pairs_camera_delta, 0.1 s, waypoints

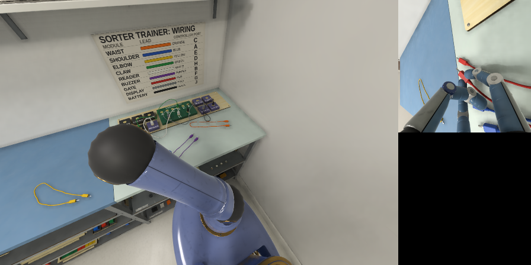R -419 126 696, -66 20 73, 61 70 37, 18, tips 0 28 102, 12 1 143, -11 1 144. Base. Camera 654, 0 -64 -77

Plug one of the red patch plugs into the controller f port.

position x=+41 y=-46 z=-38 rotation rx=+0.0 ry=+0.1 rz=-0.1 grip=-14 thumb thumb_x=+0 thumb_y=+0 thumb_z=+1 index index_x=-13 index_y=-1 index_z=-7 middle middle_x=+14 middle_y=-1 middle_z=-7 | base forward=+0 left=+0 turn_left=+0.0
